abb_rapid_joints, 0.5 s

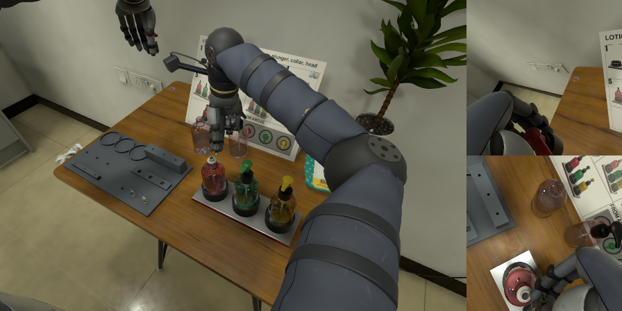R joints 85 11 -77 74 83 -97 42, 525 8 181, -55 -15 -82, 76 31 -57, 0, tips 15 40 124, 24 53 126, 6 50 124, -10 43 56, -22 42 51. L joints 116 31 -104 78 75 -93 87, 652 234 331, 0 0 -100, -71 -70 0, 21, tips 15 -28 124, 21 -65 126, 4 -62 125, -13 -57 121, -28 -60 109. Torso joints 621. Base. Camera 136 -197 604, 64 27 -72, 37 -93 -1
T_ROB_R: MoveAbsJ [85.3,11.0,-77.2,74.1,83.1,-96.6,42.3], vmax, fine, tool0;
T_ROB_R: g_MoveTo 0.0;
T_ROB_R: Set_thumb [14.6,39.8,124.1];
T_ROB_R: Set_index [24.3,52.8,125.5];
T_ROB_R: Set_middle [5.9,50.3,124.4];
T_ROB_R: Set_ring [-10.4,43.1,56.1];
T_ROB_R: Set_little [-21.8,41.9,51.1];
T_ROB_L: MoveAbsJ [116.1,30.7,-104.4,77.6,75.0,-93.2,86.9], vmax, fine, tool0;
T_ROB_L: g_MoveTo 21.0;
T_ROB_L: Set_thumb [14.6,-27.7,124.3];
T_ROB_L: Set_index [21.0,-65.1,125.6];
T_ROB_L: Set_middle [4.0,-62.2,125.0];
T_ROB_L: Set_ring [-12.6,-57.1,121.4];
T_ROB_L: Set_little [-27.7,-59.6,109.2];
Set_torso [620.6];
Set_base [0.0,0.0,0.0];

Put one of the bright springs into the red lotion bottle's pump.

T_ROB_R: MoveAbsJ [85.2,10.1,-78.8,74.3,83.4,-95.1,43.6], vmax, fine, tool0;
T_ROB_R: Set_thumb [16.0,46.3,121.9];
T_ROB_R: Set_index [22.8,47.7,123.6];
T_ROB_R: Set_middle [5.9,48.2,123.3];
T_ROB_R: Set_ring [-10.7,43.4,55.9];
T_ROB_R: Set_little [-21.4,41.9,50.9];
T_ROB_L: g_MoveTo 5.7;
T_ROB_L: Set_thumb [17.7,-47.7,118.3];
T_ROB_L: Set_index [20.5,-47.2,119.3];
T_ROB_L: Set_middle [4.3,-59.1,123.9];
T_ROB_L: Set_ring [-12.6,-57.6,121.4];
T_ROB_L: Set_little [-27.6,-59.7,109.2];
Set_base [-0.1,0.0,0.0];
